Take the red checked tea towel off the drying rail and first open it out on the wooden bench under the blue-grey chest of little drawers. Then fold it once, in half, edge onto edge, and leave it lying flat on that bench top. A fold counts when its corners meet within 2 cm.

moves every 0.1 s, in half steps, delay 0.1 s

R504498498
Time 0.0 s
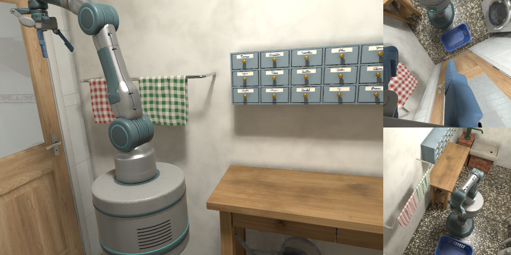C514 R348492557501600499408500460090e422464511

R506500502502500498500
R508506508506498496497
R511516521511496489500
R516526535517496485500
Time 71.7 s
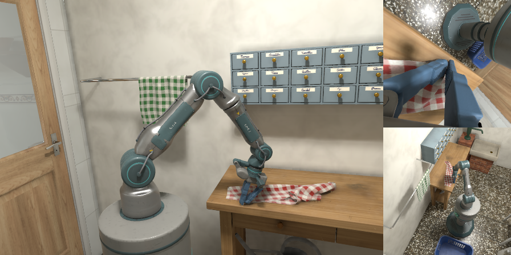C514 R545664535466594500406466500002e511528519

hold
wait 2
R494488504500494498500
R494470510500486494500
R493440520499476488500
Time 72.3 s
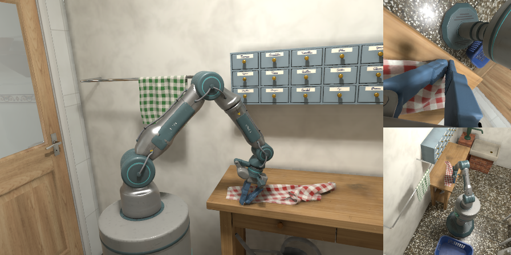C514 R544664535465594500406465498002e511527519

R493420524501472486500
R493428522501476488500
R495450514502482492500
R498476508
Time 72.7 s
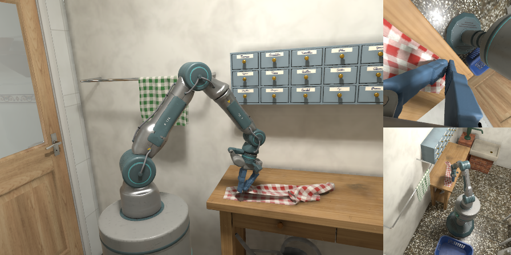C514 R543650539475597495405474481002e499518520

R500490502
R500498498500500500500
hold
hold
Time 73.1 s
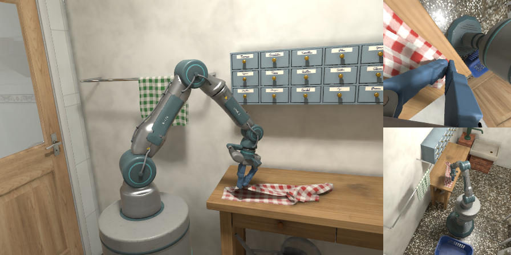C514 R543647541476597495406476478002e497516520

hold
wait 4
R499486512502488492500
R499470526501476484500
R496452544503462476500
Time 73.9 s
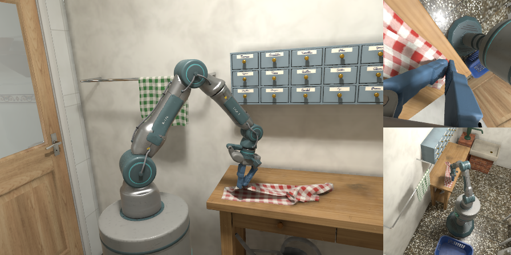C514 R543647541478597494406478475002e495515520

R497440554503450470500
R499436562502444466500
R501438566502444466500
R501446568501442470500
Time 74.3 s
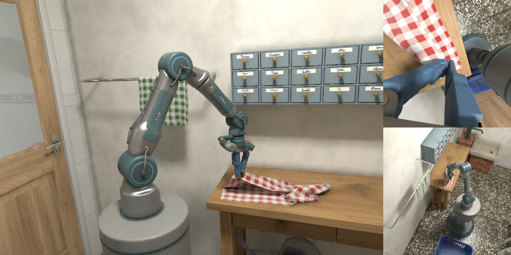C514 R543636552502600492417497444002e481508522

R503454570497442474500
R508466574491440478500
R510476578485440481500
R512490580483440483500
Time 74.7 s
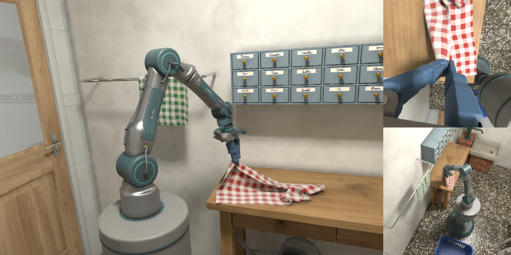C514 R544626567524597495449508415002e471504524

R514502579481440487500
R516520577480438491500
R516538577480438493500
R518556575480440497500
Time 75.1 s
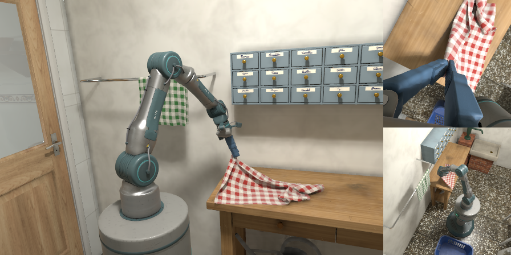C514 R547627585535594494491497400002e473508533

R518568573480442501500
R517574567480444505500
R517574559484450507500
R514572549488458509500
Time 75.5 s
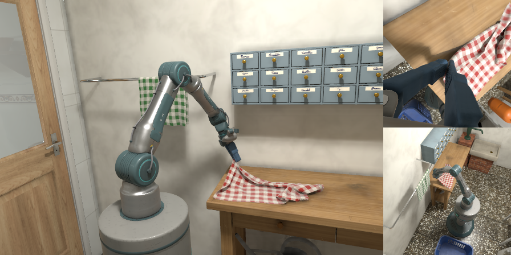C514 R551641601536593495534482408002e481519548

R514570541490464508500
R511556529492474508500
R507538520496482506500
R502516508
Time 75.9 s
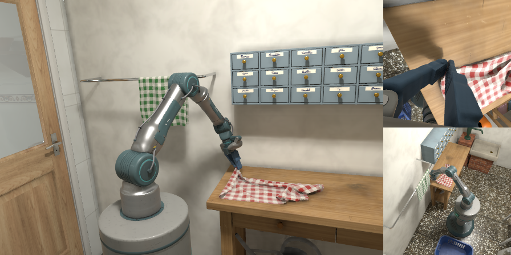C514 R554656610531595496558477422002e489531558

R500502500500496500500
hold
R498498498
hold
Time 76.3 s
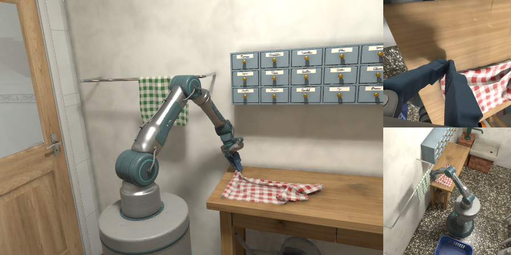C514 R555658612530595496562478424002e490533559

R494498502500496502500
R487500511498492504500
R477502521496486508500
R471504527496482510500
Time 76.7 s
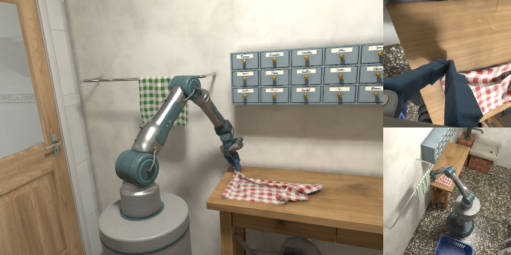C514 R553659614528596497565478427002e490533560

R475506523498486508500
R483510515498492504510
R490506504500496502506
R496502498500498500515
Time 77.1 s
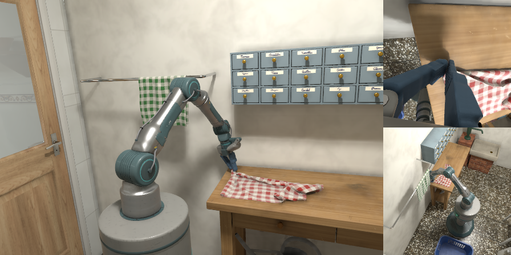C514 R548661618524597497572480434005e489535563

hold
hold
hold
R500496498500500500505
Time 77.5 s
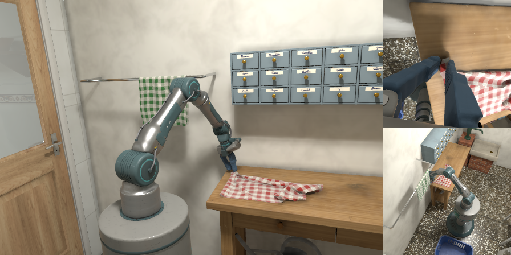C514 R548661618524597497572480434017e489536563

hold
R498498498
R490498500
R480498503
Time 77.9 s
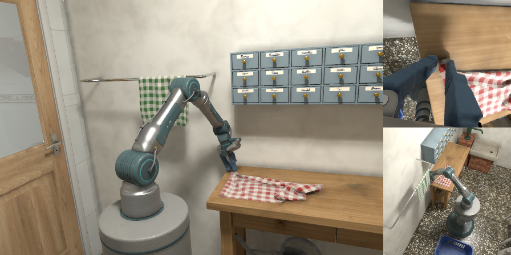C514 R548661618524597497572480434022e489536563

R464498510
R453496512502502500500
R454482504504510498500
R465466488506518494500
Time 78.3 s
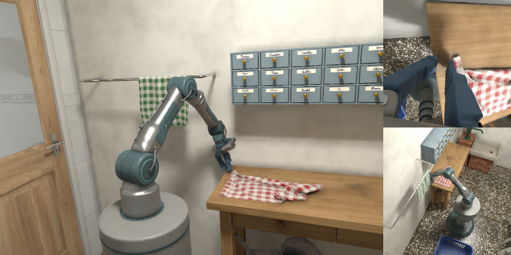C514 R540661621524597497571480433022e486534564

R479452475508526492500
R489448471508530492500
R493456474506524494500
R495470482504516496500
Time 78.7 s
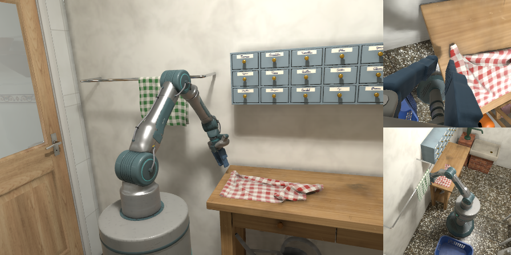C514 R537652616530595497556480420022e480526559

R498486490
hold
hold
R511494483502504500500
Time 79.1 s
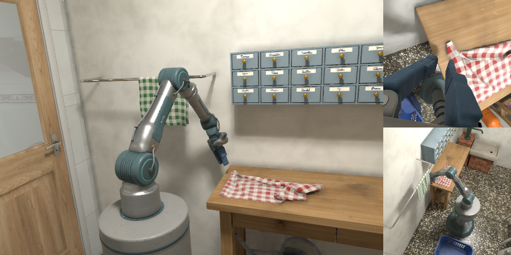C514 R536650615531595497552480417022e478524557

R526488465504510502500
R547482438508516504500
R562478421510520506500
R570476412512522505500
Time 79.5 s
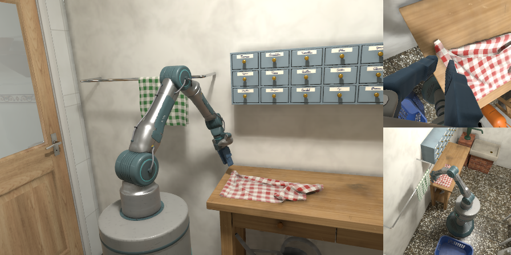C514 R543647606529596498545484412022e481522553

R572478410510522504500
R572478412508520504500
R574480412508520504503
R576480414506520506500
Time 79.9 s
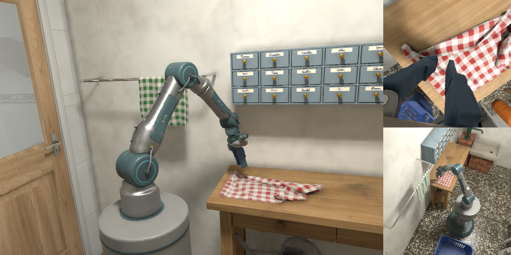C514 R559643588525597501532493405022e487518541

R578482414504520506507
R580486418504520506500
R580490418502518506505
R582492420500518506500
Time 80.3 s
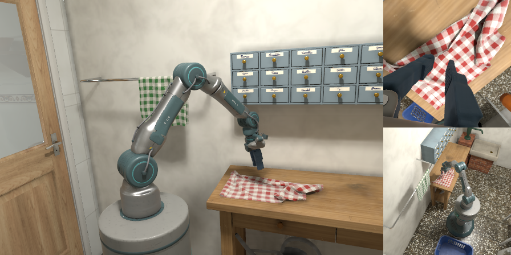C514 R576640571520598502518499402032e495519532

R584492420498518506505
R584492422498516506500
R584492422500516506504
R584494422500516506500
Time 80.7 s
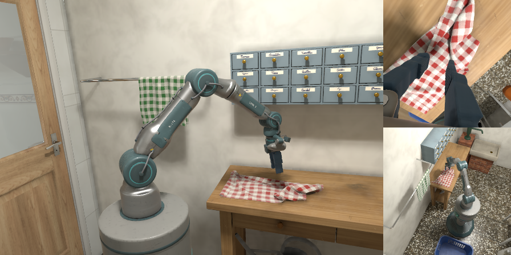C514 R594639555515599500506499400042e506525526

R584494422498516506505
R582494424498516508500
R578494426498516506500
R563496441498512504500
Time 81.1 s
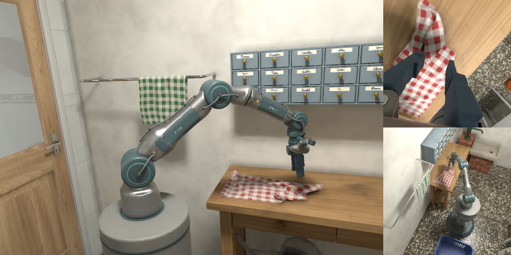C514 R612638539508600498494499400048e519536519

R542496460500508502500
R519496481500504500500
R504496494498502500503
hold
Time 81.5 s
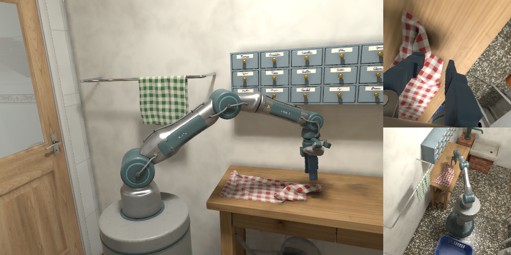C514 R620638531506600498488499401048e526546515

R498498502500500498500
hold
hold
hold
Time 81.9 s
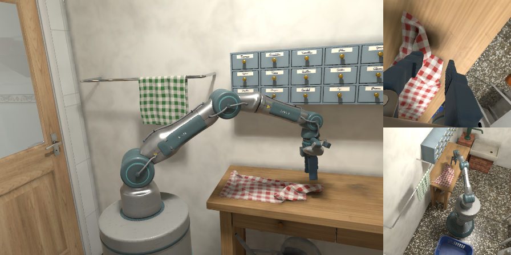C514 R620638531507600498488498401051e526546515

hold
hold
R498496502
R498496504
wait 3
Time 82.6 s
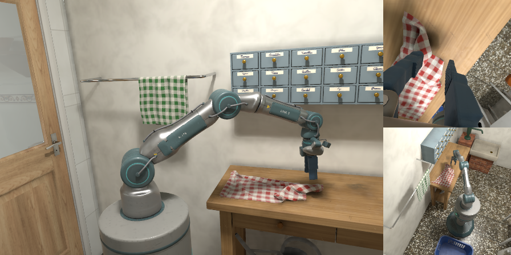C514 R620638532507600498488498401051e526546516

R490510500498502502500
R482528501496502504500
R472552501494504506500
R466564502492506508500
R462570504490506508500
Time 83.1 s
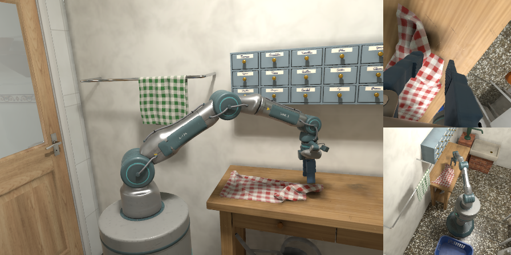C514 R617644532504600495487496401051e527547517

R466568504492504506500
R478560503496504504500
R490548498498502502500
R496536498
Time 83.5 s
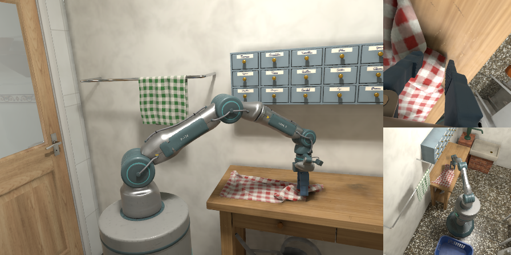C514 R611659533498599490483490402051e529552519

R498522500500500500494
R498510500
R496504500500500500487
R498504498498500500500
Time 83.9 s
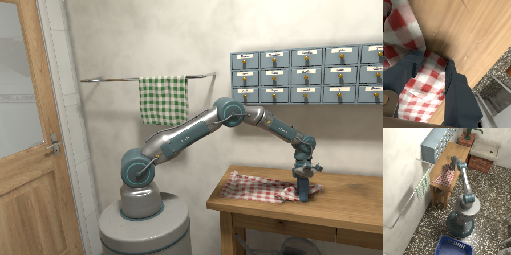C514 R611664533498599490483490402048e530555520

R498502498494500500492
R496502498492500502500
R496500498490500502492
R496500496488500503500
